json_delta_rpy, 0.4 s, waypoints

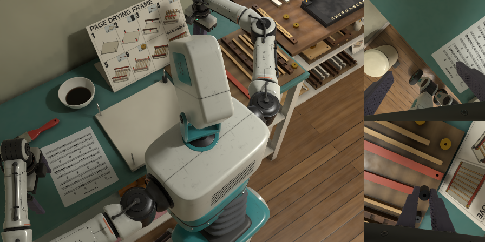R 563 -456 111, 1 0 -100, 99 13 1, 21. L 353 405 213, 0 0 -100, 77 -64 0, 128. Base. Camera -356 416 1438, 42 -35 -84, -66 -75 -2

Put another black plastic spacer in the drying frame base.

{"right": {"position": {"x": -26.5, "y": 76.1, "z": 40.0}, "rotation": {"roll": 0.2, "pitch": 0.6, "yaw": 0.5}, "grip": 0.08}, "left": {"position": {"x": 0.3, "y": -0.8, "z": -0.7}}}
